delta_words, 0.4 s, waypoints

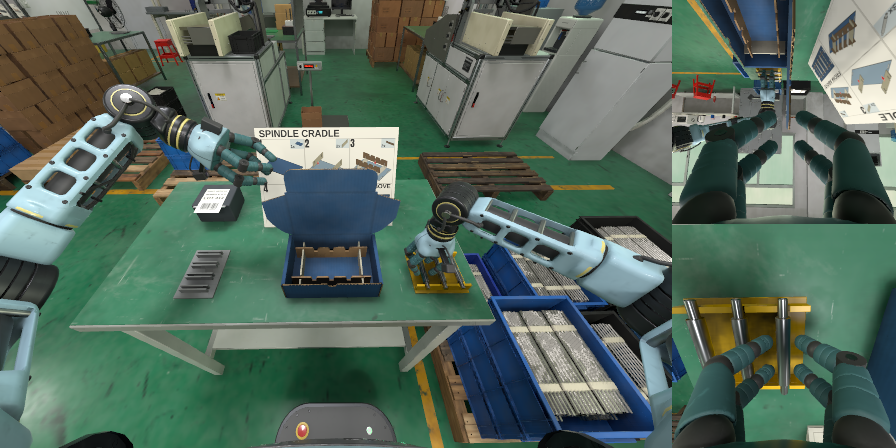R 231 513 325, 0 100 0, -100 0 -1, 22, tips 19 -19 131, 19 19 131, -19 19 131, -19 -19 131. L -147 262 397, 87 49 0, -1 1 100, 19, tips 19 20 131, 19 -16 131, -19 -15 131, -19 19 131. Base. Head 0 47. Camera 550, 0 73 68, 100 0 0

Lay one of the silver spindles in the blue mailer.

R down 6 near 1 tipaway 0 close 1t500500500i500500500m500500500r500500500 L right 4 up 2 away 9 ccw 1 tipright 1 close 1t500500499i500500500m500500500r500499499 B500500500
